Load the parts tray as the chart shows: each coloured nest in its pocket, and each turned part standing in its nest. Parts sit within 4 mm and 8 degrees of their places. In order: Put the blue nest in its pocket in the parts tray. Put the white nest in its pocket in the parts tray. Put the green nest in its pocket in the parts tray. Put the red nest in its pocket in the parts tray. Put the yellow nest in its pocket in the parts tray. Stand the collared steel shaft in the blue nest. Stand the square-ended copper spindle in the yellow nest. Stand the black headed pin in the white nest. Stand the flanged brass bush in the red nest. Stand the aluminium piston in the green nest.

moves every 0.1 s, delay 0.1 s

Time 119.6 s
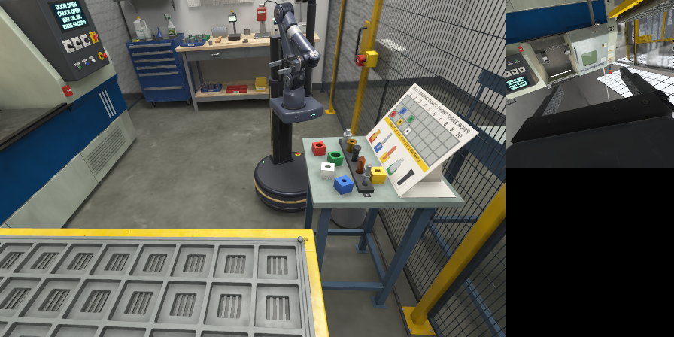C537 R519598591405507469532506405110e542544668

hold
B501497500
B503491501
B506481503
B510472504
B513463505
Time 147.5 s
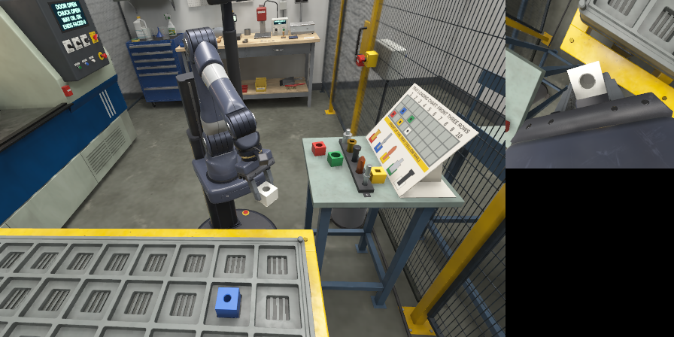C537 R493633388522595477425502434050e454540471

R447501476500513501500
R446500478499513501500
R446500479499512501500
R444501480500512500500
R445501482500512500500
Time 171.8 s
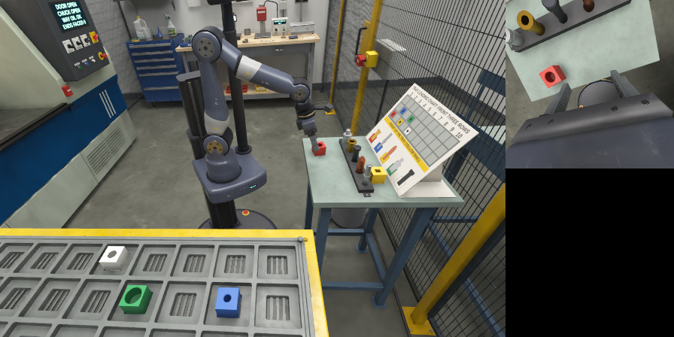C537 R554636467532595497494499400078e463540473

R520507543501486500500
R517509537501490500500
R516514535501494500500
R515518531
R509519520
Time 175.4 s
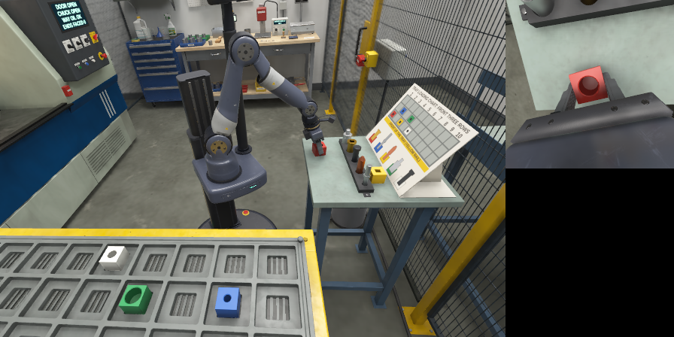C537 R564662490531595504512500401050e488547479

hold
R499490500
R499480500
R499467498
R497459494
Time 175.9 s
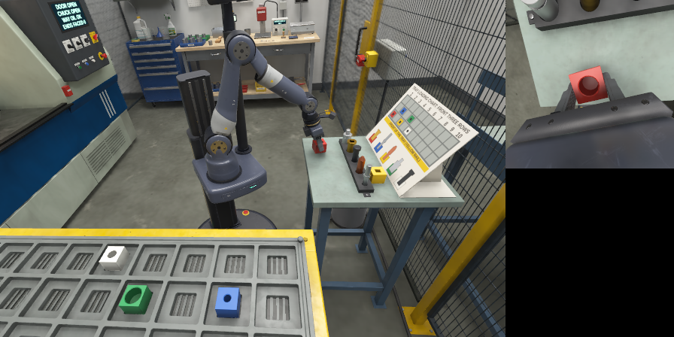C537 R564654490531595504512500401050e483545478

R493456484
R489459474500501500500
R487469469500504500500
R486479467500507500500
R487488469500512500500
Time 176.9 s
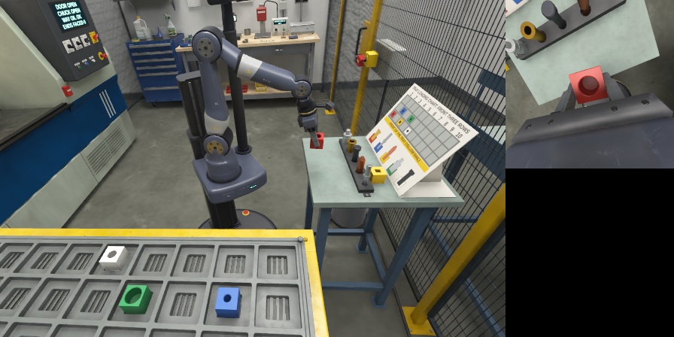C537 R552633459531595494477501403050e461540473

R478499450499517500500
R477499448500517500500
R477499449500517501500
R477500449499518501500
R477500449499518500500
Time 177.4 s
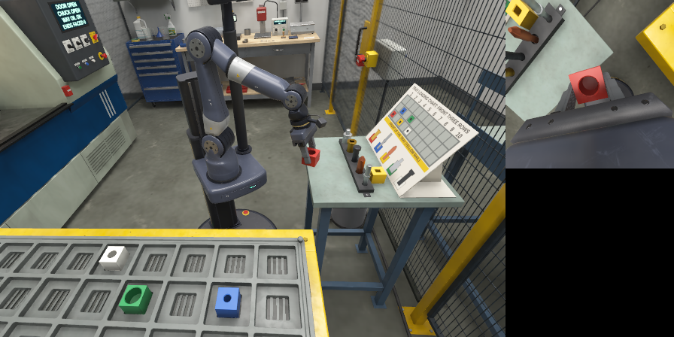C537 R540633429526595483444501417050e458540471

R477500448500517500500
R477500448500517500500
R477500449499517500500
R478499450499517500500
R477500449500518500500
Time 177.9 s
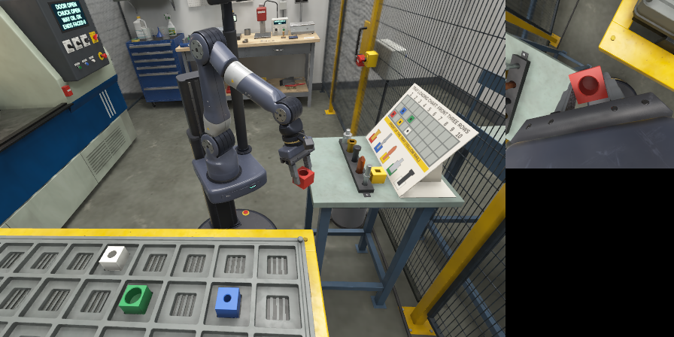C537 R530633404521595477422502437050e461540467

R477500449500518501500
R477500450499517501500
R478500451499517500500
R478500453499517500500
R480500458500518501500
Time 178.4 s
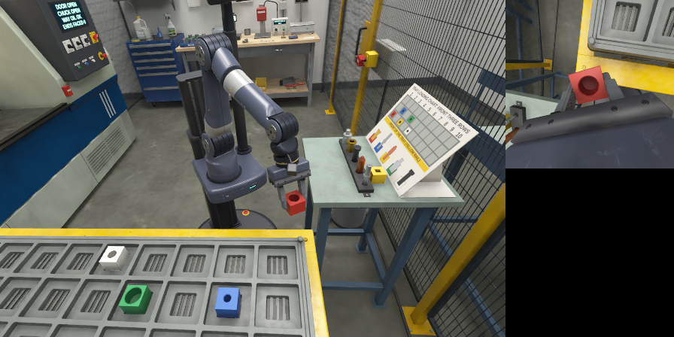C537 R518633377512595472406502466050e467543456

R484500466500518501500
R487501472499518500500
R487501475499518500500
R487502474500514500500
R487502472500509500500
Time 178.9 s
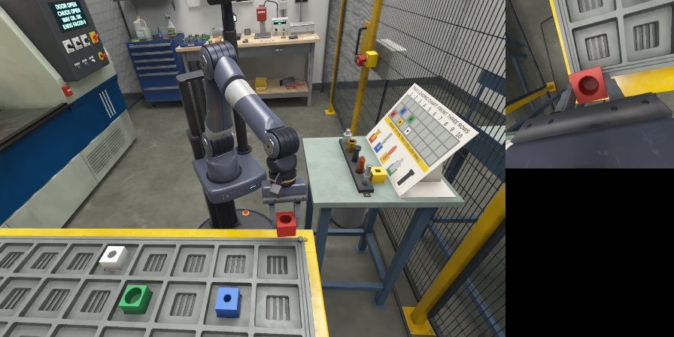C537 R510634357501595470400501501050e471547442

R485504469500505500500
R484506467
R488509474
R493509486499500500500
R496505494
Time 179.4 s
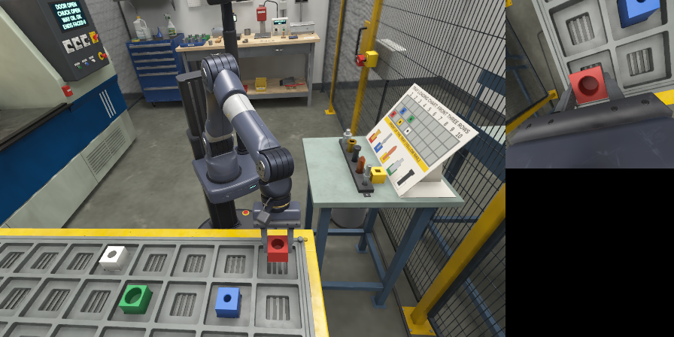C537 R504638343499595470400501506050e473553431

hold
hold
R500499501
hold
hold
R500499502
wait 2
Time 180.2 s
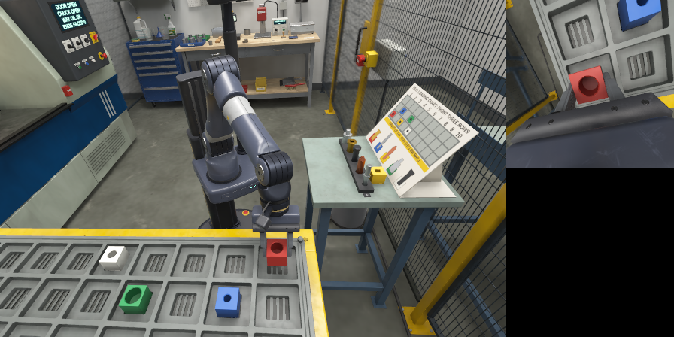C537 R504638342499595470400501506050e473553431

R499499501
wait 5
R499505502
R499512503499500500500
R499516503
R499517502499500500500
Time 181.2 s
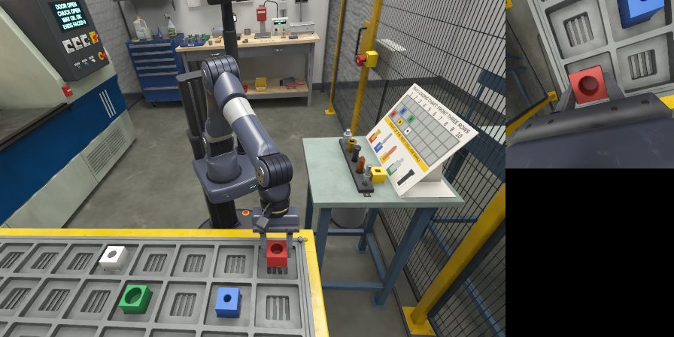C537 R504641343499595469400501506050e473553431

R499515502
R499512502
R499509501
R499508500
hold
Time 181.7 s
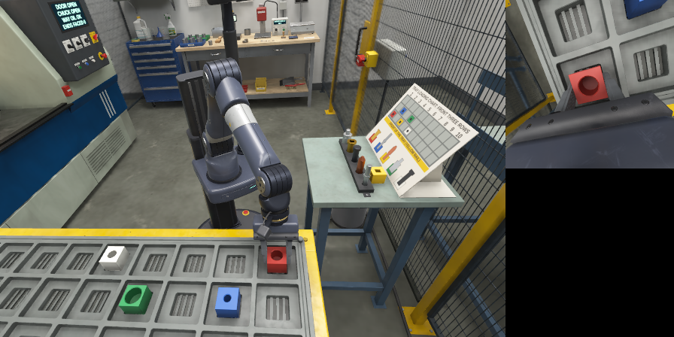C537 R504649343499595468400501506050e474554428

R499500501
hold
hold
R499500501500500500513
hold
hold
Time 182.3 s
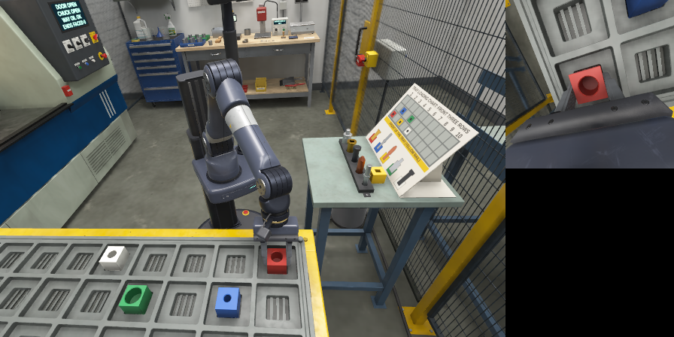C537 R504650343499595468400501506051e474555428

hold
hold
hold
R500490500
R500480500
R499468500
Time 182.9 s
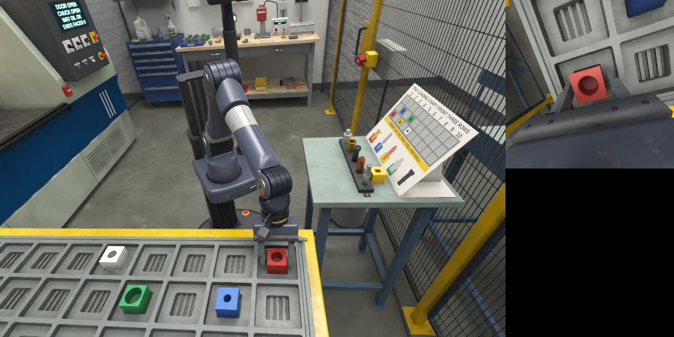C537 R504649343499595468400501506063e474554429

R501461502
R512460510
R523467519500498500515
R527479523500493500500
R527489522501488501500
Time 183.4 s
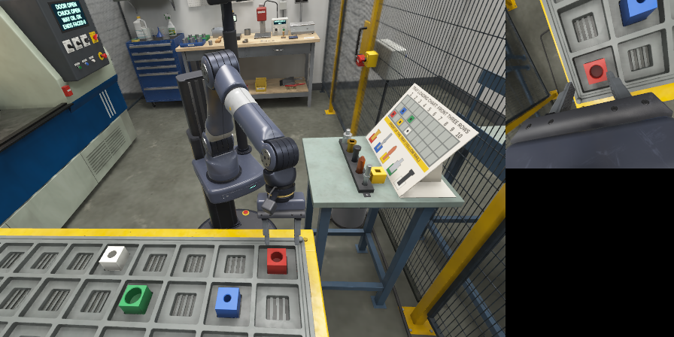C537 R510629349500595468400501503070e473549438

R528496523501484501500
R529498525501483500500
R534499529501482500500
R538500531501482500500
R540501533501483501500
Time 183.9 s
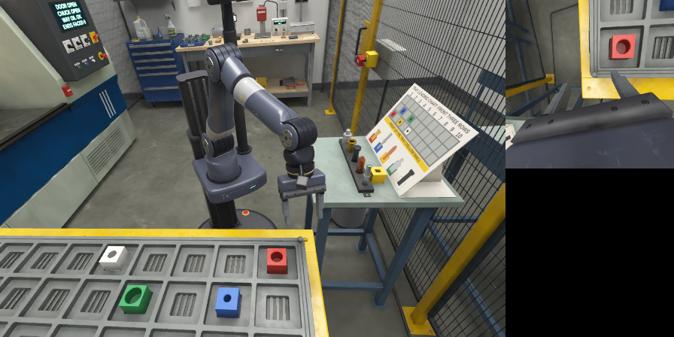C537 R525628362507595470403499476078e475548444

R541501534501483501500
R541501535501483500500
R541501535501483500500
R541501534501483500500
R541502534502483500500
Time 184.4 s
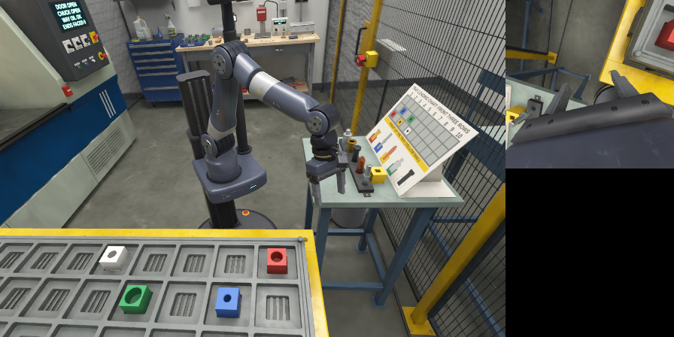C537 R550629383515596475418498443078e482548449

R541502535502483500500
R540501535501483501500
R541501536501483501500
R541501535501483500500
R541502535501483500500
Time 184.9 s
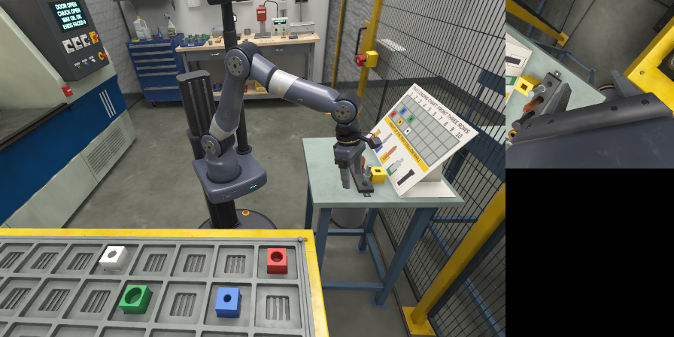C537 R570630400519597482437498422078e490550452

R539502534501483500500
R536502531501482500500
R531502528502482500500
R526503524502482500500
R522504521501482500500
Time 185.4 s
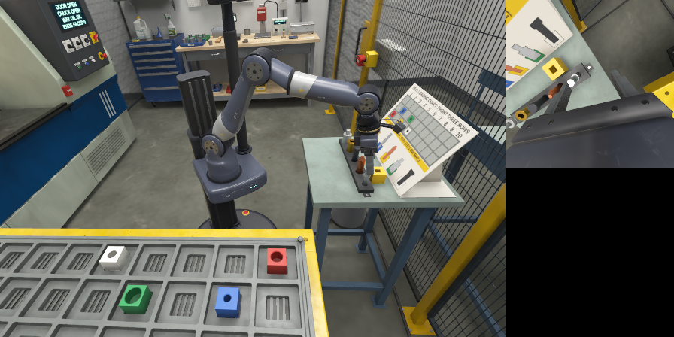C537 R591631419522597491467499406078e502556454

R520504518501483500500
R519505518501485500500
R522510520500492500500
R526516523500497500500
R524522521
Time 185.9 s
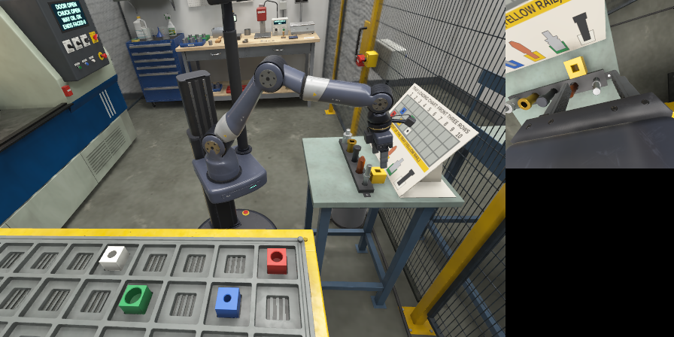C537 R604636431523597498494500400078e514565456

R518526516
R510525510
R503518503
R499509501
hold
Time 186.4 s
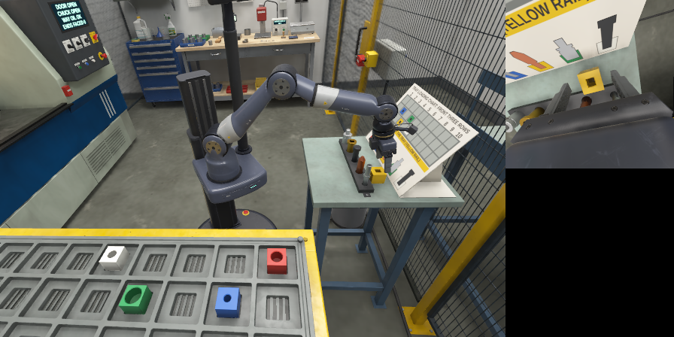C537 R612647437523597498494500400078e520570457

hold
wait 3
R499498499
hold
R498499500
hold
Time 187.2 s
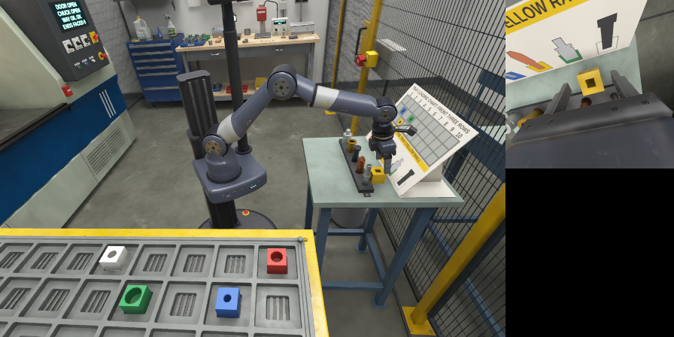C537 R612648437523597499494500400078e520570457

hold
R500507501
R500515502
R499522502500499500500
R498523502500499500486
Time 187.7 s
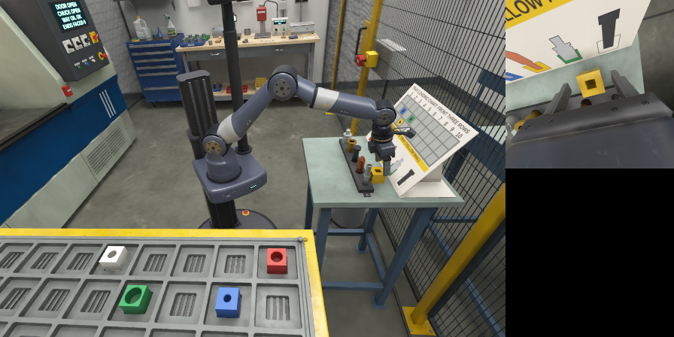C537 R612651437523597499494500400078e520571457

R498521501
R499516500
R499509500
hold
hold
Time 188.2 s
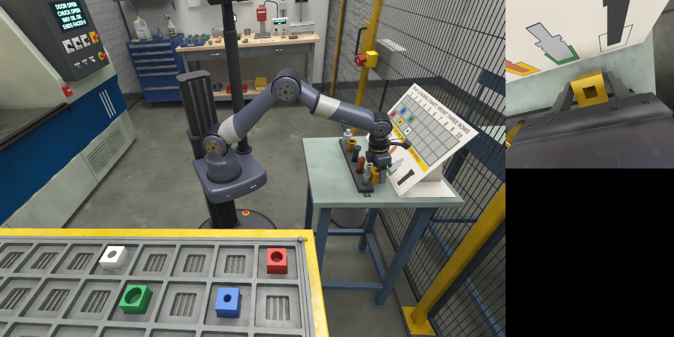C537 R612661438522597499495500400064e523574457

R499499500500500500460
R499499500500500500460
R499499500500500500460
R499499500500500500460
R499499500500500500490
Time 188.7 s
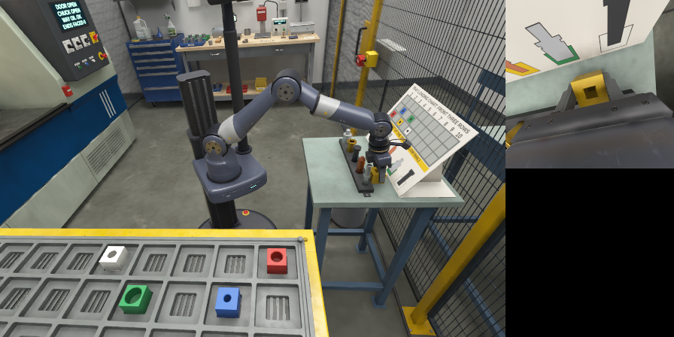C537 R612661438522597499495500400050e523574457

R499499500500500499490
R499499500500500499490
hold
hold
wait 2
R499490501
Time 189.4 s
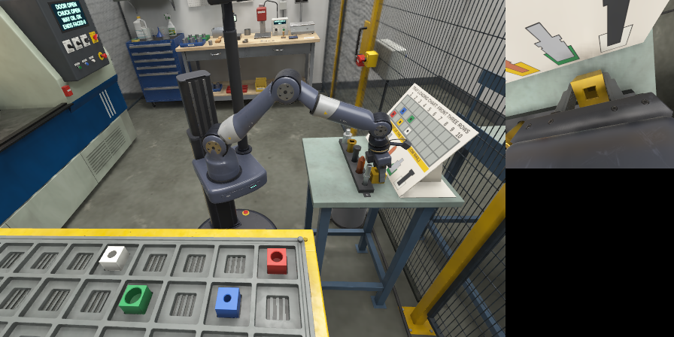C537 R612661438523597499495500400050e523574457

R499479501
R499465500500500500500
R499456500
R500448500
R499445500
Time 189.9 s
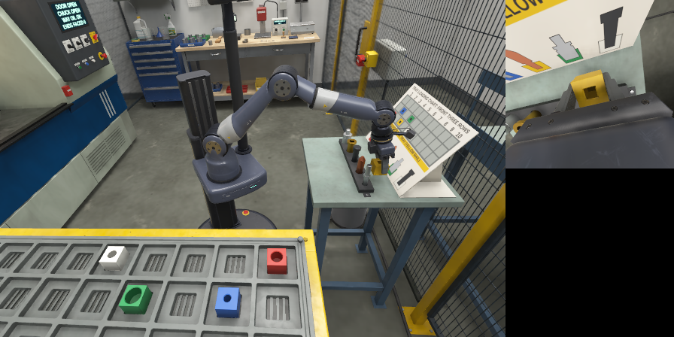C537 R612648438523597499495500400050e520570457

R499445500
R496447498
R484454492
R470465484500501500500
R462479480500508500500
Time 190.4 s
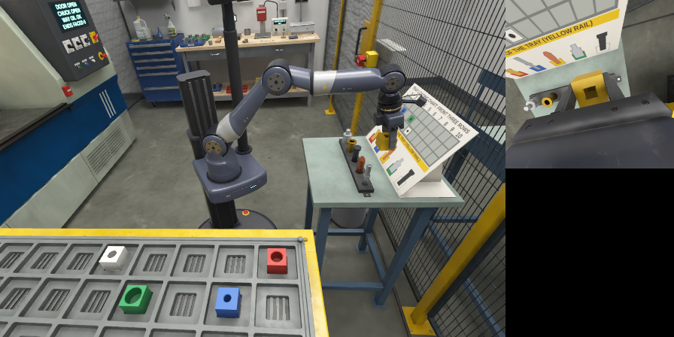C537 R609620436523597499495500400050e514565458

R459490479500514500500
R456497477500516501500
R453500475500516501500
R451502474500515500500
R451504475500514500500
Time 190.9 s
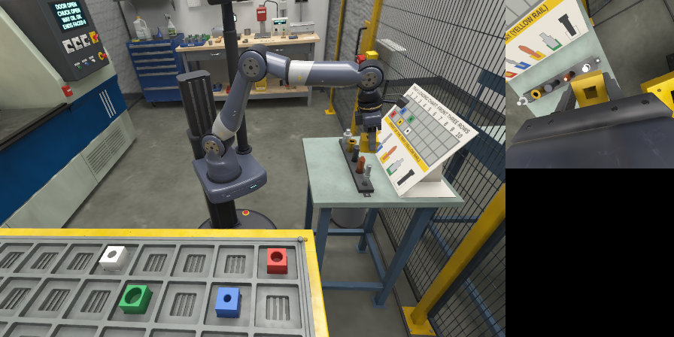C537 R584615422522597493469500405050e492550457

R451504475500513501500
R450504474500513501500
R451504475500513500500
R450505475500513500500
R450505474500513501500
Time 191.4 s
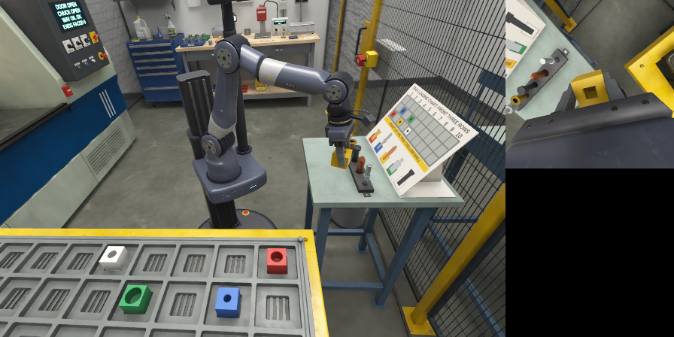C537 R558619407520597488446501416050e476544458

R450504474500513501500
R452504475500513501500
R451505475500513501500
R451505475500513500500
R451505474500513500500
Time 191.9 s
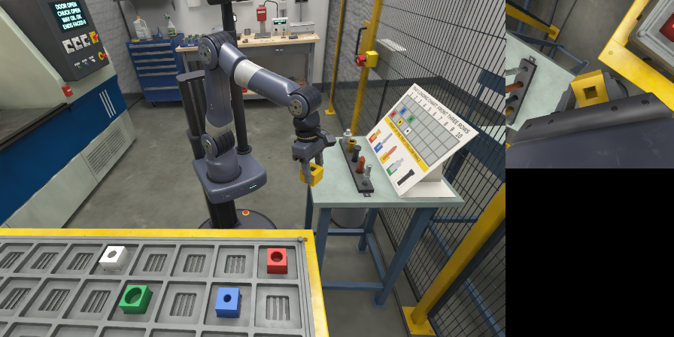C537 R534622394516598485429501430050e468542459

R451505474500513501500
R451505475499513501500
R451505475499513500500
R450505474500513500500
R451505474500513501500
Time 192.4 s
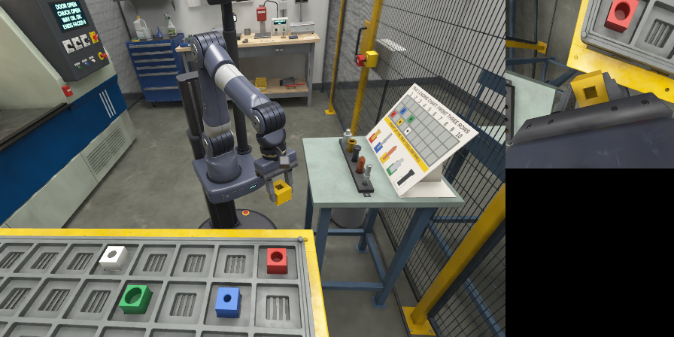C537 R508625379512597481414501449050e462542458

R452505475500513501500
R451505475500513501500
R451506475500513501500
R452506475500515500500
R454506477500516500500
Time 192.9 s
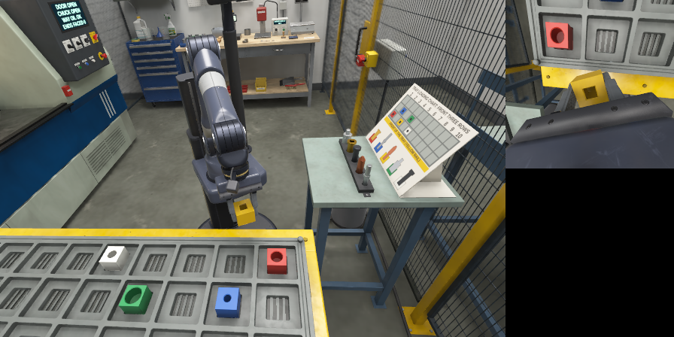C537 R479629363506598480403501475050e458543450

R461505480500517501500
R466505482500518501500
R468505483499514501500
R467507484500508500500
R466508483500504500500
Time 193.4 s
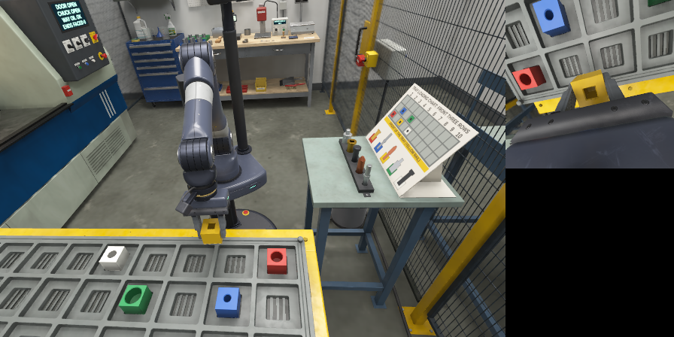C537 R460632353500598479400500503050e455545443

R466511483
R476512488
R485511493
R494506498
R498502500
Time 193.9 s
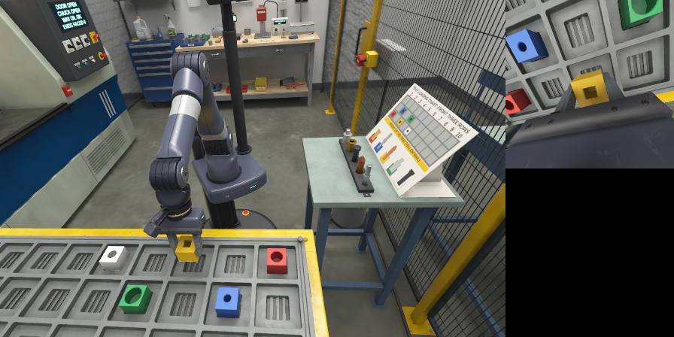C537 R446638345499598479400500506050e451549433

R500499501
hold
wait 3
R501499501
hold
hold
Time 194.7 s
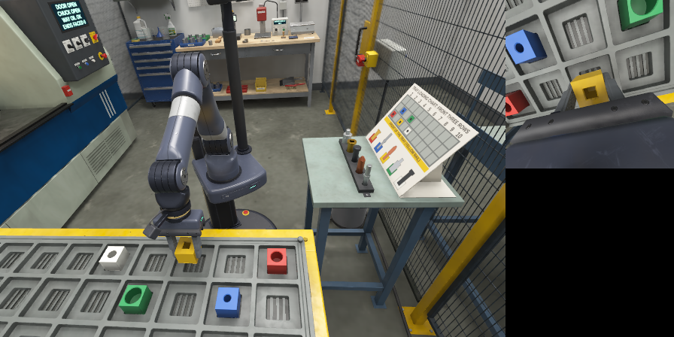C537 R446638345499598479400500506050e451549433

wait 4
R500506502
R500513502499500501500
R500517502
R500518502499500500500
R500516502
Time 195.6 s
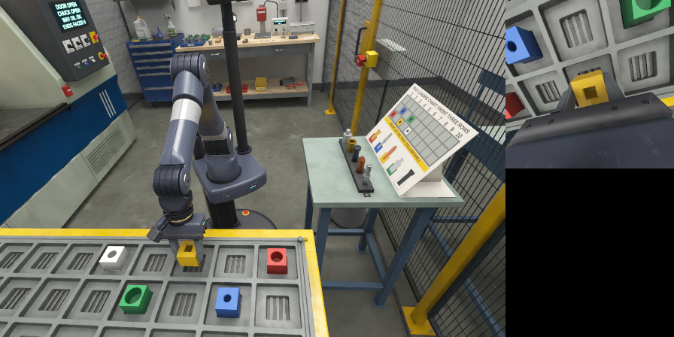C537 R446643345498598478400499506050e451550432

R500513501
R500510501
R500507501
R500503501
hold
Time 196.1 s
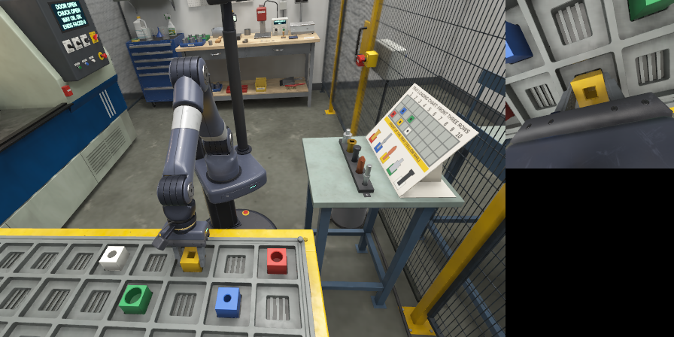C537 R446651345498597478400500506050e451551430

hold
R500501500500500500513
hold
hold
hold
hold
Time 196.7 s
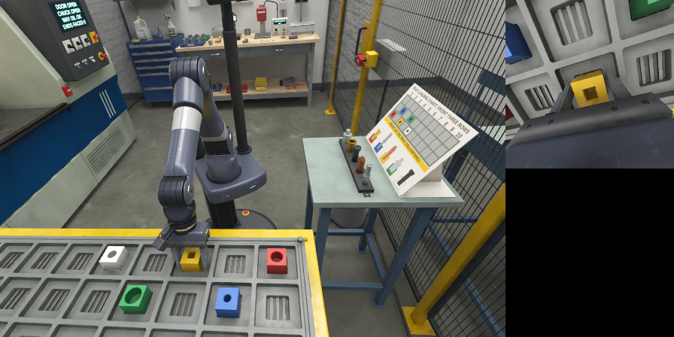C537 R446651345499597478400500506063e451551429

hold
R500490501
R500479501
R500467501
R502459501
R514460507
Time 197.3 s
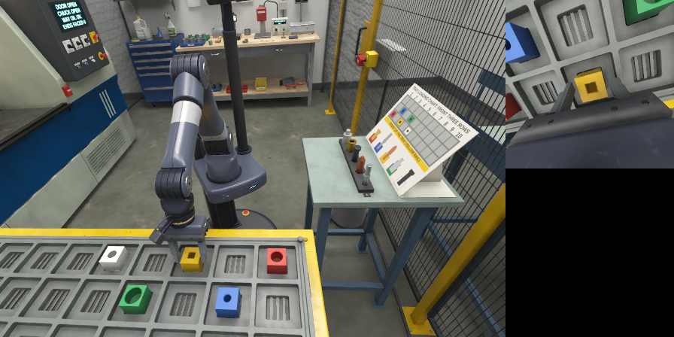C537 R446643345498597477400500506063e451549433

R528468514500499500483
R537479519499493500500
R541489521499487500500
R545495523499485499500
R547498523499485498500
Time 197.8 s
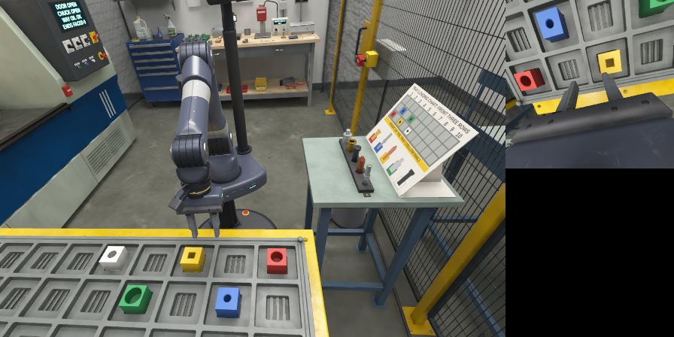C537 R461628354501597476400500496046e455544446

R548499524499486498500
R549500525499487499500
R548500525499487499500
R548500525499487499500
R549501525499488499500
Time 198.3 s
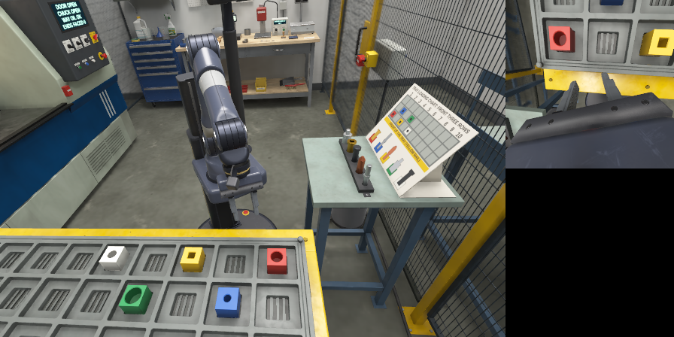C537 R490628369509596475405501468046e460542457

R549501526499488498500
R548501525499488498500
R548501525500488499500
R549501525500488499500
R549501525499488498500
